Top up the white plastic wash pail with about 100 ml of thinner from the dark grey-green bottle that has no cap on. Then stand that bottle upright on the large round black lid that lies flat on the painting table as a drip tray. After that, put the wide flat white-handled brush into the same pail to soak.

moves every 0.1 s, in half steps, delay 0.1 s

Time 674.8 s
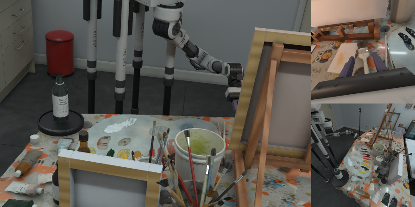C528 R615718634515550415402500482052e581713767

R503536495
R504548493
R505556491500502500500
R505558491
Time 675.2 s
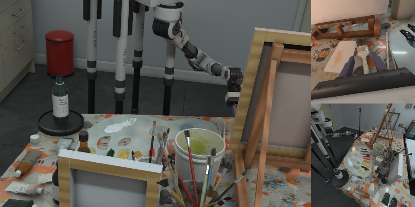C528 R615725632515550415402500483052e579716766

R502548492
R501534494
R499520497
R500510500
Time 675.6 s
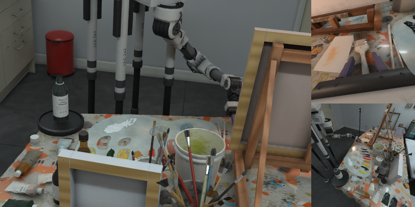C528 R616734631515550415401500483052e577717766

R500504500
R500502500
R500500500500500500460
R500500500500500500460
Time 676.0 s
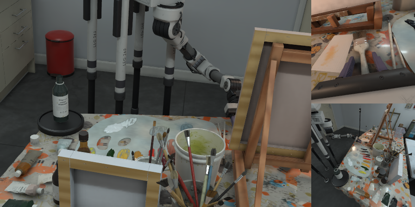C528 R616735631515550414401500483052e577718765

R500500500500500500460
hold
hold
R500500500500500500460
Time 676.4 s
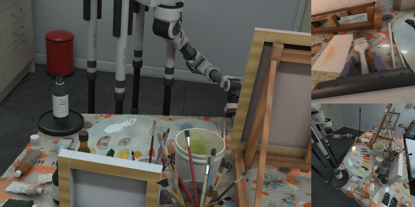C528 R616735631515550414401500483043e577718765

R500500500500500500472
hold
hold
hold
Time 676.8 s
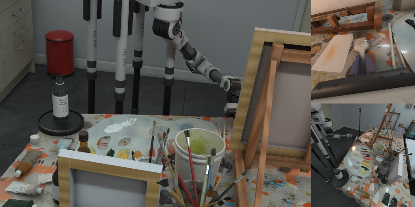C528 R616735631515550414401500483015e577718765

R501494503
R499486506
R498470512
R496456516
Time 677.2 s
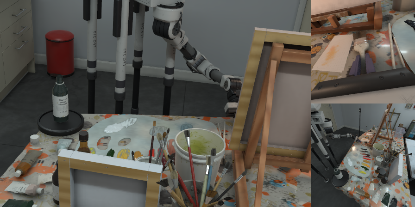C528 R616734631515550415401500483015e577717766

R494440520502500501500
R487430520504500502500
R476422515506500501500
R465420506511500501500
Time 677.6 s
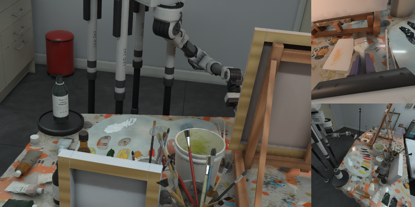C528 R614723635514551415401500483015e579713769

R453422495514502503500
R441424487519502503500
R433424480521502502500
R429424476523500503500
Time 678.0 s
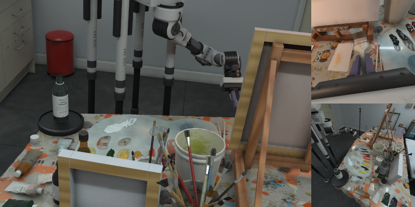C528 R603705635513562422401500484015e595702762

R429424476523500503500
R429424476525500504500
R428426473525502504500
R430428469522502505500
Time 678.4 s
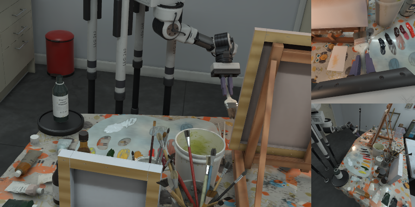C528 R589689630511575434401500484015e613683741

R433434460520502504500
R438442451520500504500
R444454436521500502500
R448462424519500503500
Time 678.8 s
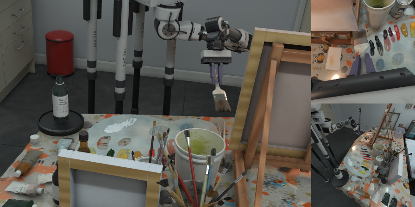C528 R576678622509583445401500484015e619667721

R451468414517502502500
R452472411515502501500
R453474406515500501500
R453474406514500503500
